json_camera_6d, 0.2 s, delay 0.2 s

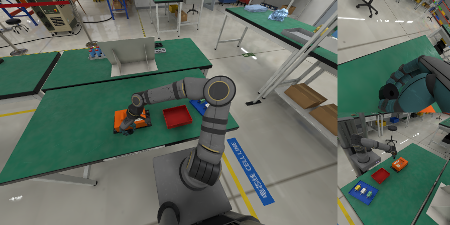R -207 103 609, 0 58 81, -87 41 -29, 24, tips 12 21 104, 19 56 105, 4 58 105. Base. Head -14 54. Camera 623, 0 -58 -81
{"arm": {"position": [-0.207, 0.103, 0.609], "rotation": [0.497, 0.706, -0.505, -0.868, 0.407, -0.286], "gripper": 0.024, "thumb": [0.012, 0.021, 0.104], "index": [0.019, 0.056, 0.105], "middle": [0.004, 0.058, 0.105]}, "base": [0.000, 0.000, 0.000], "head": [-0.245, 0.949]}

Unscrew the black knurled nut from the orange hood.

{"arm": {"position": [-0.206, 0.135, 0.647], "rotation": [0.491, 0.707, -0.509, -0.871, 0.400, -0.285], "gripper": 0.009, "thumb": [0.015, 0.046, 0.095], "index": [0.017, 0.040, 0.099], "middle": [0.004, 0.049, 0.102]}, "base": [0.000, 0.000, 0.000], "head": [-0.244, 0.948]}
